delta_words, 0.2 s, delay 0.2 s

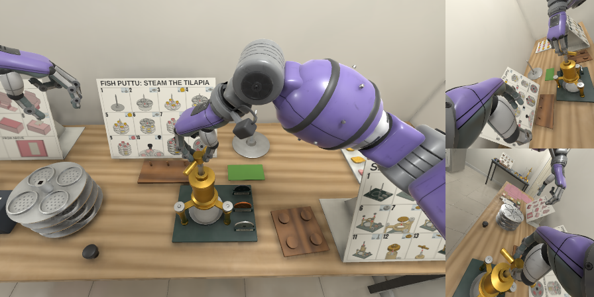R -53 331 278, 0 100 0, -97 0 26, 16, tips 16 31 124, 24 62 125, 7 62 125, -10 43 55. L -356 259 352, 0 100 0, -77 0 -64, 52, tips 15 -13 125, 24 -80 125, 6 -80 125, -10 -40 66. Base. Head 0 48. Camera 622, 0 74 67, 100 0 0

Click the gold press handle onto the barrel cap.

R right 1 down 11 away 1 tipaway 0 close 15t501519494i499493498m499487494r500500500 L right 0 close 1t500500500i500501500m500500500r500500500 B500500500 E500500
